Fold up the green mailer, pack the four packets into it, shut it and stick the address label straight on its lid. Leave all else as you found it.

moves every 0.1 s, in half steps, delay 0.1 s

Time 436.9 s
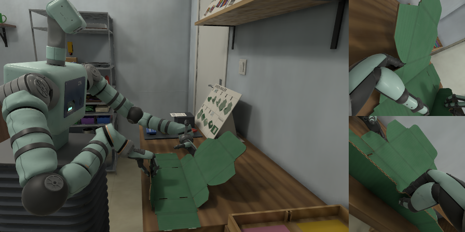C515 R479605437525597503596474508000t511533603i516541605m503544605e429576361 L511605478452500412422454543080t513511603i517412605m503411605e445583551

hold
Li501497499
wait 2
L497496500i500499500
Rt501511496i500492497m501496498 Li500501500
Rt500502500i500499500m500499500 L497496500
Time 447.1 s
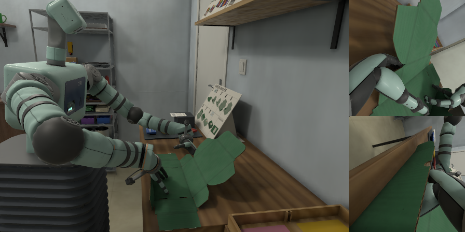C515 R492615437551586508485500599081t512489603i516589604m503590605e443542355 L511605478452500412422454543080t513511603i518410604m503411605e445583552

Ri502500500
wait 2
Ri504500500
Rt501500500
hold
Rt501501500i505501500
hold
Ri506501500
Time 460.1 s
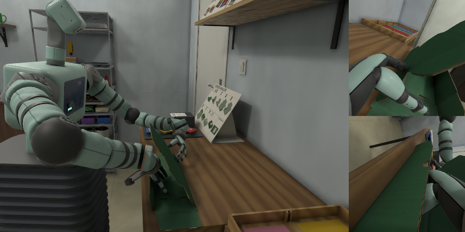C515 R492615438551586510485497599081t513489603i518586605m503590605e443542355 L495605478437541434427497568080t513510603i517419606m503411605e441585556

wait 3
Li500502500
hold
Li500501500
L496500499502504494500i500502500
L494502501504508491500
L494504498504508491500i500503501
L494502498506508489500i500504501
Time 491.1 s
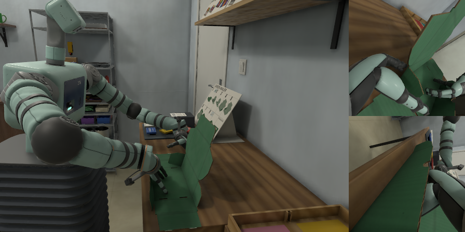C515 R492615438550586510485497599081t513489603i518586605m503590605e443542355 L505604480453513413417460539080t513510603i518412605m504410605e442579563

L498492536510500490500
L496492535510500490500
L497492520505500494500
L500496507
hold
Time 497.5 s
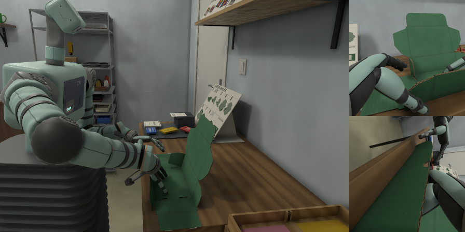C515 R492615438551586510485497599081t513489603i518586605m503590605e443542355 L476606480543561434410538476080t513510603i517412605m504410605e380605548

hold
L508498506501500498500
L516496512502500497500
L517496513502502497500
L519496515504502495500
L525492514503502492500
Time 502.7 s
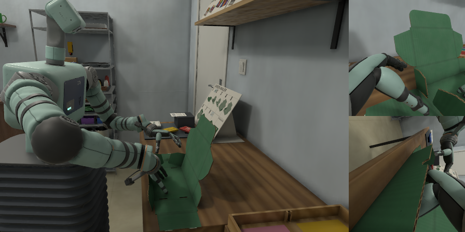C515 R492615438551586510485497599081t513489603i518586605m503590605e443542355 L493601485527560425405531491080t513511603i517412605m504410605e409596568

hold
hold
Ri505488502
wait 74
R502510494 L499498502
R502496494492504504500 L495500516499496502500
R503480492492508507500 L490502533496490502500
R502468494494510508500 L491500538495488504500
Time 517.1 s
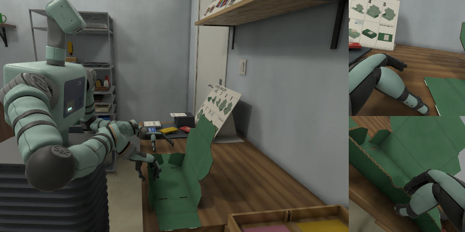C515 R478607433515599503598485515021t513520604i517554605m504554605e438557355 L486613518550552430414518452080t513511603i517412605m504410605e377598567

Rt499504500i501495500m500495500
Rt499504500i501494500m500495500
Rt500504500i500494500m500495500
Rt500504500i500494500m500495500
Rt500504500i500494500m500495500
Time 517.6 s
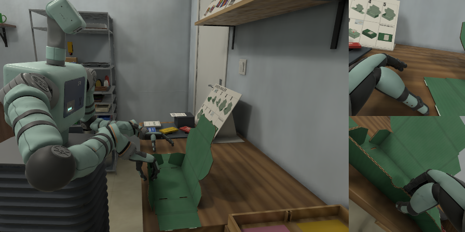C515 R478607433515599503598485515010t513525604i518547606m504548605e438557355 L486613518550552430414518452080t513511603i517412605m504410605e377598567

Rt500504500i500498499m500495499
Rt500504500
Rt500504500m500498500
Rt500504499i500497499m500499499
Rt501514494i499490496m500495497
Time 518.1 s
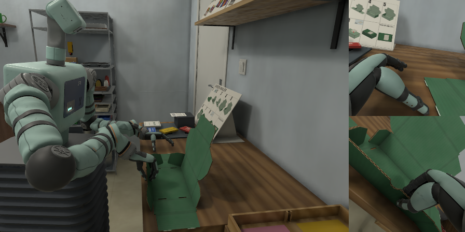C515 R478607433515599503598485516001t513530605i518544605m503543605e438557355 L486613518550552430414518452080t513511603i517412605m504410605e377598567

Rt503524489i498484492m501491495
Rt503526487i498483491m501490495
hold
hold
Rt503526487
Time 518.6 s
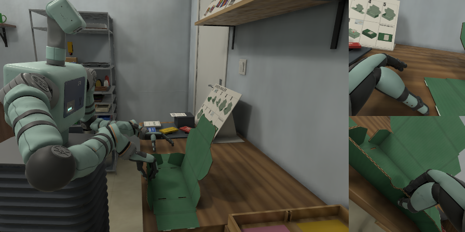C515 R478607433515599503598484515000t513531604i518541604m507541604e438557355 L486613518550552430414518452080t513511603i517412605m504410605e377598567

hold
hold
R500492500500500503500
R502486501502500507500
R504482501501500508500
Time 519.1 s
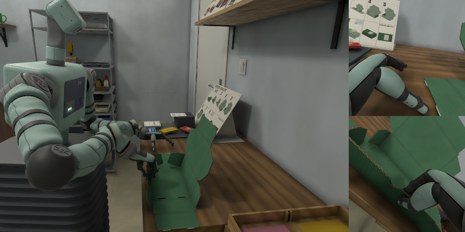C515 R479606433512599504598488515000t513531604i518541604m507541604e438556355 L486613518550552430414518452080t513511603i517412605m504410605e377598567

R506482502500500510500
R504482501502500511500
R504480501502500511500t504526487m498490494
R504480501502500511500
R504480501502500511500
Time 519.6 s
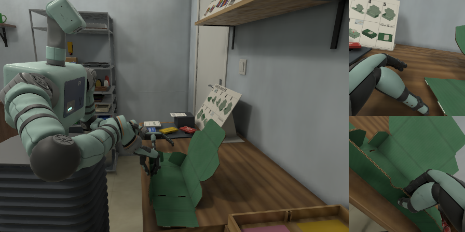C515 R480602434503600505599497515000t513531604i517541604m503541604e441551355 L486613518550552430414518452080t513511603i517412605m504410605e377598567

Rm501492496
hold
R498496499
hold
hold
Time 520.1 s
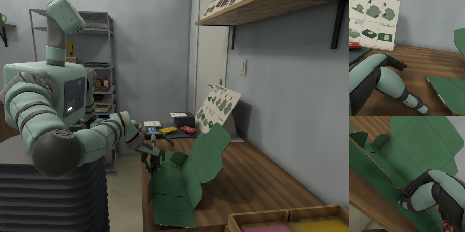C515 R480600433500600505599500515000t513531604i517541604m502541605e442549355 L486613518550552430414518452080t513511603i517412605m504410605e377598567

hold
L501498488
L503496477
L502496474
L502498474
L502498474
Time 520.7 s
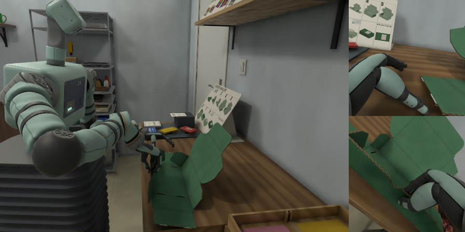C515 R480600433500600505599500515000t513531604i517541604m502541605e442549355 L487613513550552430414518452080t513511603i517412605m504410605e378601562

L502496474
L502496474
L503498477
L501498486
hold
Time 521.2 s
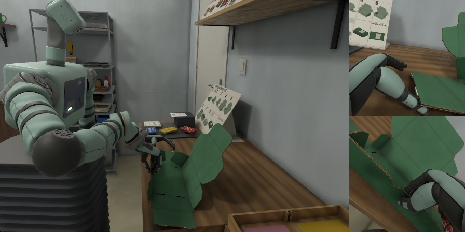C515 R480600433500600505599500515000t513531604i517541604m502541604e442549355 L488613506550552430414518452080t513511603i517412605m504410605e380603557

Rt503526487
hold
R497498500 L498498499
R497504500 L499498494500502500500
R497510500498500499500 L501498488
R498514499497500498500 L503498487499504502500
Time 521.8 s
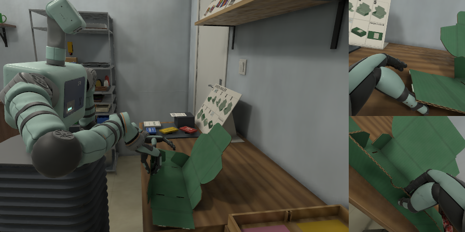C515 R480602433500600504599499515000t512531604i517541604m502541605e441550356 L488613505549551430414517453080t513511603i517412605m504410605e380603556

R501514498497500498500 L503498487
R500514500 L504498488499504502500
R497514500498500499500 L501498488
R497512500497500498500 L501496488500502500500
R499510502 L501496488500504500500
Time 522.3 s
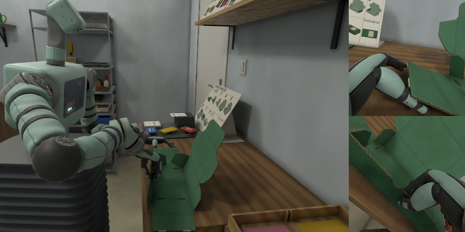C515 R480606433502600502599498515000t512531604i517541604m502541605e441553356 L489614501546551428412516456080t512511603i517412604m504410605e383604556

R499506502498500499500 L500496493
Lt501500500
hold
Rm503492495
hold
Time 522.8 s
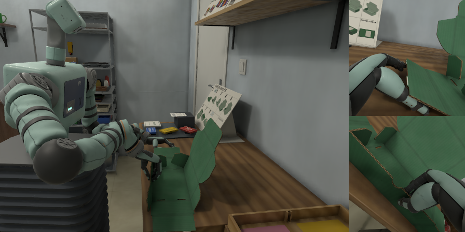C515 R481607433502600501599497515000t513531604i517541604m505541605e441554357 L489613500545551427411516457080t513511603i517412605m504410605e384604557

R499502502
R498504503
R498506503
R498508503
hold
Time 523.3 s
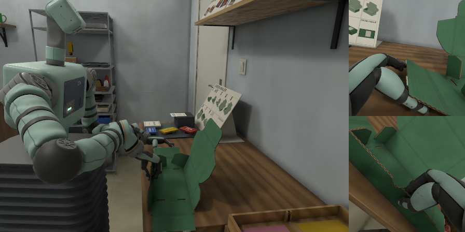C515 R481607433503600501599497515000t513531604i517541604m507541604e441554357 L489613500545551427411516457080t513510603i517412605m504410605e384604557

hold
L500498500
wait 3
Lt500501500
hold
L503498492500504503500
L505498484499510504500
L507498480498514506500
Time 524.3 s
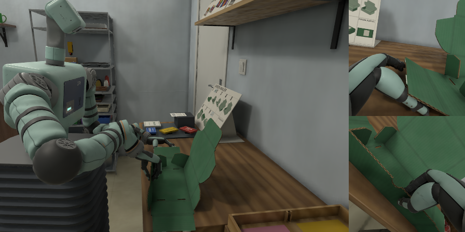C515 R481607433503600501599497515000t513531604i517541604m506541604e441554357 L490613499541552425409514460080t512511603i517412605m504410605e387603559

L509498479498514506500
L509496482498514506500
L507498480498514506500t501499500
L509498479498512506500
L507496480499512504500
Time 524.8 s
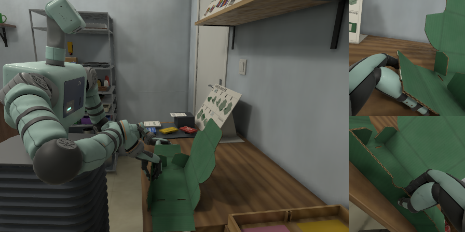C515 R481607433503600501599497515000t513531604i517541604m506541604e441554357 L492614493528552419404508472080t513511603i517412605m504410605e398600565

Rt504526487m498491495 L505494484501512506500
L502494484501510506500
L502492484499508504500
Rm501495497 L501490483499508504500
L501492483499508504500t500499500
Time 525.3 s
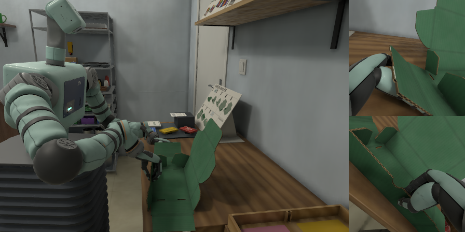C515 R481607433503600501599497515000t513531604i517541604m503541604e441554357 L492612488518552417402504481080t513510603i517412605m504410605e406597567

L502492481499508504500
L501490483501508506500t499500499
Rm500493497 L501490483501508506500t499501499e528486506
L501490483t499503498i501498499
L502490484500504500500t500505498
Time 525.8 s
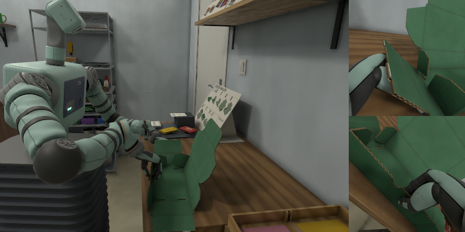C515 R481607433503600501599497515000t513531604i517541604m504541604e441554357 L493611483511553416401500487080t512511602i517412604m504410605e412595568

L502488484500504500500t500501501
L502488484500504500500t501498502i502498499
L501488483
L501488483500504500500
L501490483i502497499
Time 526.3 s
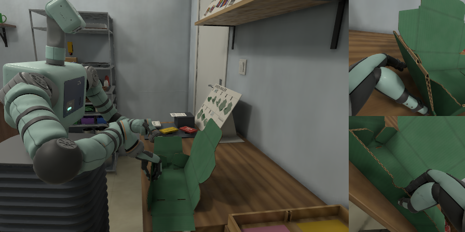C515 R481607433503600501599497515000t513531604i517541604m503541604e441554357 L493608479508553415400500490080t513511603i517412605m504410605e415595566

L502492481i502497499
L500492480
L501492483i502497499
L498494489
hold
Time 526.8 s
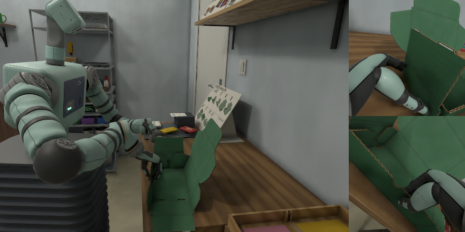C515 R481607433503600501599497515000t513531604i517541604m503541604e441554357 L493606475508553415400500491080t513511603i518409604m504410605e417596563

hold
Li501500500
L500496500t500492501i500504501m500503500
L499494502502504491500t500490501i500510501m500506500
L499492502505508484500
L498490503506510482500i500509501m500506500
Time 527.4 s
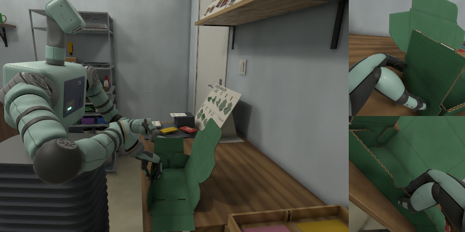C515 R481607433503600501599497515000t513531604i517541604m503541604e441554357 L493606475509554416400506493073t513502604i518416604m504415605e417596564

L498490503506512482500m500506500
L499490504506512482500i500504501
L498488503506510482500
L498490503506510482500
L496492502505510484500
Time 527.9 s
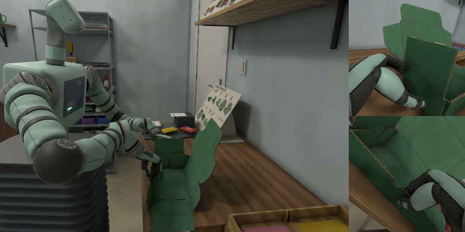C515 R481607433503600501599497515000t513531604i517541604m503541604e441554357 L493604476510557419403523504067t513500604i517422605m504421605e419592569

L496492502505510484500i501501500
L496490502505510481500
L496490502505510481500i502500500
L497490500506510482500
L497492500506510482500
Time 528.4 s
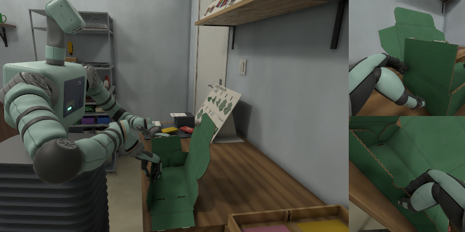C515 R481607433503600501599497515000t513531604i517541604m503541604e441554357 L492602477513560421409539514066t513501604i517423605m504421605e420589572

L499492502506510482500i502498500
L497492500506510482500i501498500
L497492500506510482500i501498500
L497490500506510482500
L497490500506510482500
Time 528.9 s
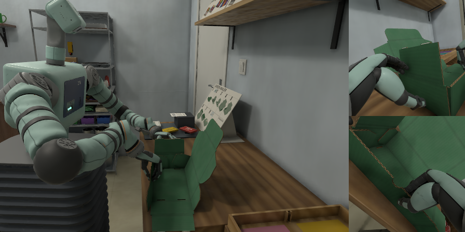C515 R481607433503600501599497515000t513531604i517541604m503541604e441554357 L492600477516562423419553525067t513501604i518421605m504421605e423585575

L497490500505510484500i500499500
L499492502506510482500
L500492500507510480500
L500492497506510482500
L498494496506512482500
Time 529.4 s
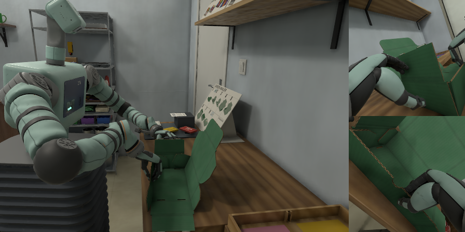C515 R481607433503600501599497515000t513531604i517541604m503541604e441554357 L492598477520563425432564535067t513501604i518421605m504421605e426581578

L500494497507512480500
L500494497507510480500
Rt503526487m501494497 L500494497506510479500
L500494497506512479500
L500494497507512480500
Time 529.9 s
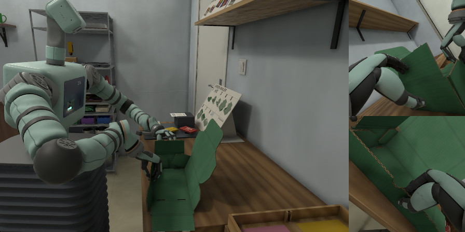C515 R481607433503600501599497515000t513531604i517541604m504541604e441554357 L492597477525563427449573546067t513501604i518421605m504421605e430577579

L498494496507510480500
Rm500493496 L498494496507510480500
L499494494507510480500
L500496493507512480500
Rm499492495 L500498493507512480500
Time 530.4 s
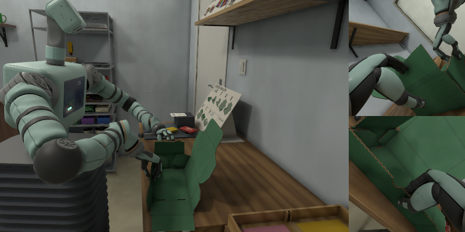C515 R481607433503600501599497515000t513531604i517541604m506541604e441554357 L493596475530563428469578555067t513501604i518421605m504421605e434573579

L499500494507510480500
L500500493507510480500
L500500490507510480500
L500498490507510480500i500501499
L500498493506510482500
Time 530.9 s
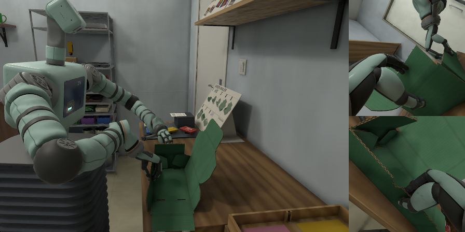C515 R481607433503600501599497515000t513531604i517541604m506541604e441554357 L493597473535561429489578562067t513501604i517421605m504421605e437571578

L500500487504506488500
L497504480i501500500
L495506476i501499501
L496504479
L497502488i501499501
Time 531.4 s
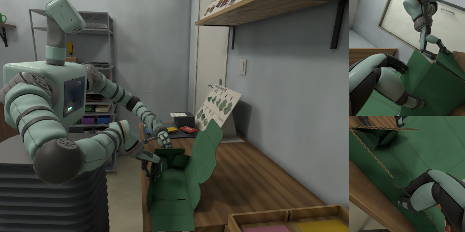C515 R481607433503600501599497515000t513531604i517541604m506541604e441554357 L493598469536561429495577563067t513501604i517421605m504421605e439573574

hold
Li501501500
hold
L498498499502502501500t500496500i501502500m500503500
L500500497507502500500m500501500
L501502496513500500500t500488501i500507501m500504500
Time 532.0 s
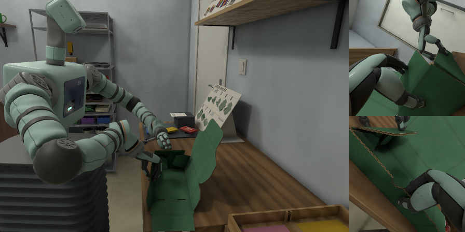C515 R481607433503600501599497515000t513531604i517541604m506541604e441554357 L493598468535561429495577564065t513499604i518420605m504422605e440572574

L499502494514500501500t500482500i500512501m500506500
L500500493516500502500t500501500i500505500m500501500
L499500494516500502500
L499502494514500501500t500509499m500498500
L500504493514500501500t500505500
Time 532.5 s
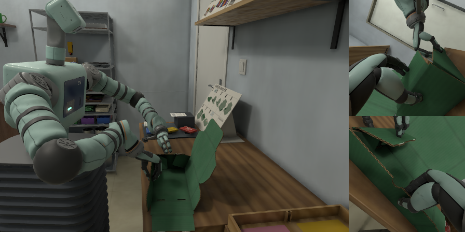C515 R481607433503600501599497515000t513531604i517541604m506541604e441554357 L493599467535571438494567574057t513495604i517425605m504425605e446564574

L502502494516500502500t500501500
L500500497
hold
hold
L500502497508500499500t500496500i501504500m500503500
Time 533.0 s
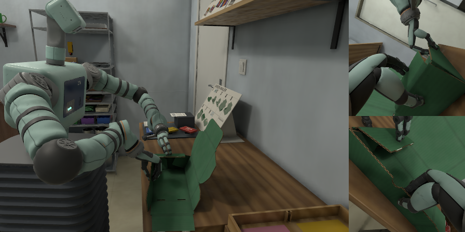C515 R481607433503600501599497515000t513531604i517541604m506541604e441554357 L493600466534576444494561579060t513497604i517425605m504425605e449560573

L500504497516500499500i500503500m500501500
L498506499516500502500t500485500i500510500m500505500
Rt504526487i498485492m499491495 L498506499516500502500t501474497i500518499m500509499
L498506499517500501500t502472495i500521498m500511499
Rm499493497 L500504497517500501500t502484497i500512499m500505499
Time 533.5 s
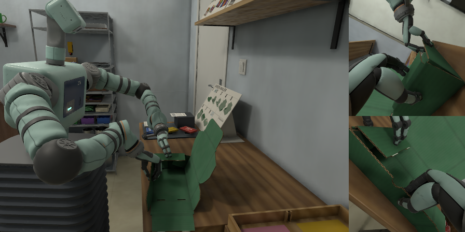C515 R481607433503600501599497515000t513531604i518541604m503540604e441554357 L493602466534582454493551586043t512487605i517431605m504432605e455551570

Ri498486493m501499500 L501504496516502502500t501492499i500508499m500501500
Ri497487494m501501501 L501506496516502502500t501501500i500503500m500498501
Ri498486493m501499500 L502508497512500501500t500502500i501502500m500497501
Ri498484492m501496498 L502508497t500502500
Lt500502500
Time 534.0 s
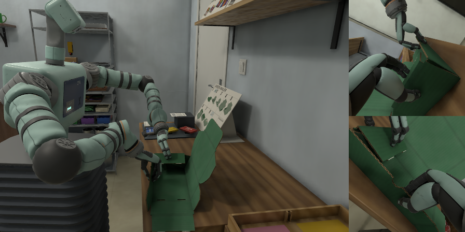C515 R481607433503600501599497515000t513532603i518542605m503542605e441554357 L493602466533587463493541591041t513486604i517431605m504433605e459543567

Ri498483491m501494497 Li501502500
L501508498504500501500t500499500i501504500
L501510498510500500500t500495500i501506500m500501500
L500514500516500502500m500502500
L501516498520500503500
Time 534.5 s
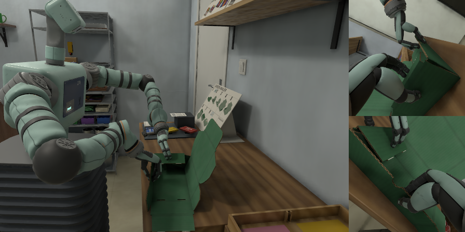C515 R481607433503600501599497515000t513532603i518542605m503542605e441554357 L493602466533588466493538592042t513485604i517430605m504432605e461539565

L503520500522500501500
L502526501522498501500e523458457
L502528501522498504500
L502530501
L503530502512500504500t500497499i502511501m501505500
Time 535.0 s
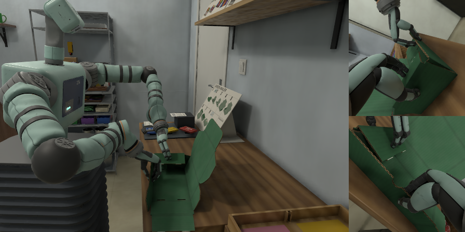C515 R480607433503600501599497515000t513532603i518542605m503542605e441554357 L492602467533592478493526596041t513483604i515428604m502430605e465529559

L503532502t500496499i502512501m501506500
Lt501495499i502513500
hold
L502526501509498502500t500499500i502512500m501506500
L500522503t500504501i502508501m501504501
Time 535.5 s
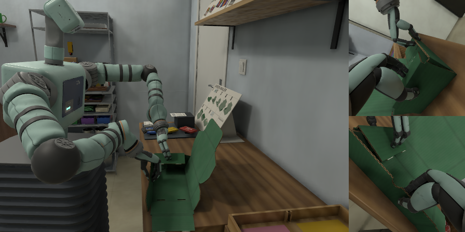C515 R480607433503600501599497515000t513532603i518542605m503542605e441554357 L492602467533592477493526596039t513481604i515427604m502430605e464529560

L500516503508500503500t500507501i503506501m501503501
L500512503506500502500t500507500
L500508503504500501500t500505500i503508501m502504500
L500504503i502509501m501505500
Rt503525488m501495497 L499502502i502510500m501506500
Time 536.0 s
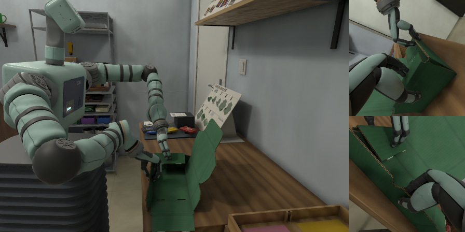C515 R481607433503600501599497515000t513532603i518541605m503541605e441554357 L493601467533592478493526596047t513488604i516427605m503430606e464528560

L498504503502500501500i502511500
L498506503502500501500i502511499m501505499
Rt502525488m500494496 Li502511499
Li502512499m500504499
Li502512499
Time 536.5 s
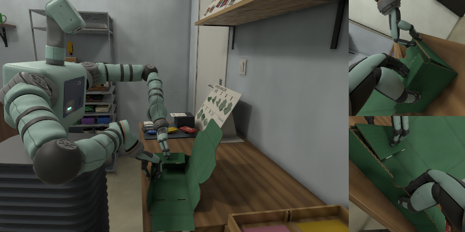C515 R481607433503600501599497515000t513532604i518541605m503541604e441554357 L493601467533592478493526596044t513489604i517430605m504433605e464528560

Rt502519492i498487494m501496498 Li502513499
R497502500t501507498i499496499m501499500
R497500500t500499500i500501500m500501500 Li502514499m500502500
R498498503i499501500m500501500
R499492502t500499499i500502499m500502499 Li502515499
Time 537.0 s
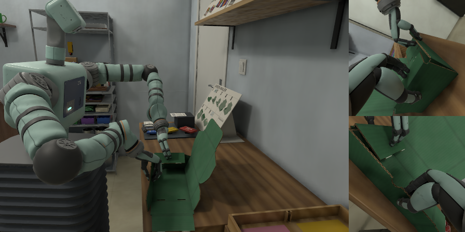C515 R481607433502600501599497515001t513529604i518543605m503543605e441554357 L493601467533592478493526596044t513489605i517430605m504434605e464528560

R498472499503502502500t500498500i500502500m500503500 Li502515499m500501500
R500452497508504503500t500495500i500508500m500508500 Li502515499m500499501
R501444496508506503500t500488500i500514500m500513500 Lm500498500
R500448493509506504500t499482499i500518500m500514500 Li501515498m500498500
R507466480516504505500t499482500i500519500m500516501
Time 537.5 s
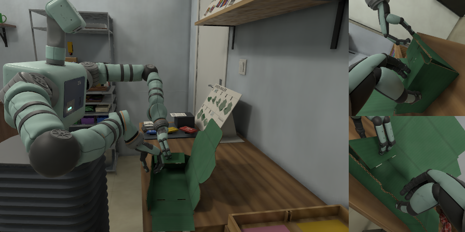C515 R481596432500600508599500511024t513519604i518556605m503555604e440546354 L493601467533592477493526596043t513489605i519432606m504434605e464528560

R514486465522502504500t500482500i500519500m500519501
R516494459525500504500t500483501i500519500m501521501e446466459
R516496457525500504500t500483500i500518500m501521500
R516496457525500504500t500487499i500515499m501518500
R516496457525500504500
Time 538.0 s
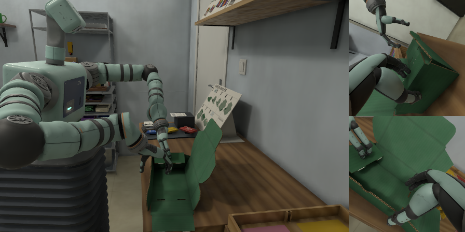C515 R485594420495595532599502511081t513491604i518587605m504587606e426537344 L493601467533592477493526596043t513489605i518433605m504433605e464528560

R514494458525500504500
R514494458526500505500 Li500513498
R516496457526500505500
R517498455525502504500
R522508459524502505500
